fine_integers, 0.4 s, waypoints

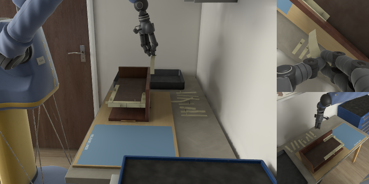R 791 -6 363, 22 5 -97, -59 80 -10, 0, tips 0 -7 175, 15 4 177, -15 5 178. Base. Camera 815 -1462 649, -6 94 -34, 100 7 0
79125,-568,36259,-9294,27588,-402,0,0,-668,17547,1517,418,17709,-1517,531,17800,0,0,0

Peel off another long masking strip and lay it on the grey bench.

86617,-4261,34538,-14084,23188,-2846,0,0,160,17135,1517,-84,17507,-1517,125,17599,1,6,3
